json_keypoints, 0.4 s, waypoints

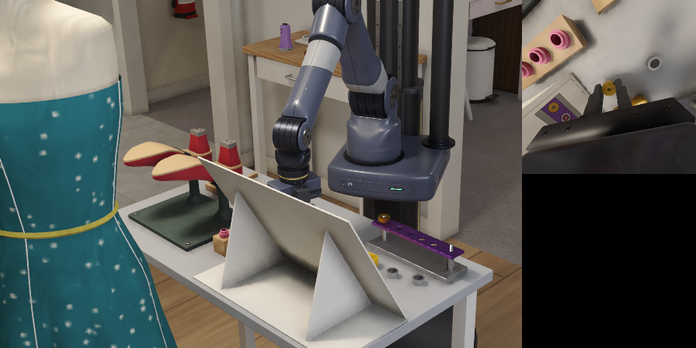R 528 -62 843, 0 0 -100, -74 68 0, 24. Camera 2017 480 1663, -85 -35 -40, -36 93 -6
{"arm": {"points": [528.3, -61.6, 962.7, 544.5, -76.6, 842.7, 511.9, -46.7, 842.7]}}

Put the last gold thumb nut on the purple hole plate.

{"arm": {"points": [528.3, -61.6, 975.3, 535.6, -68.4, 855.3, 520.7, -54.8, 855.4]}}
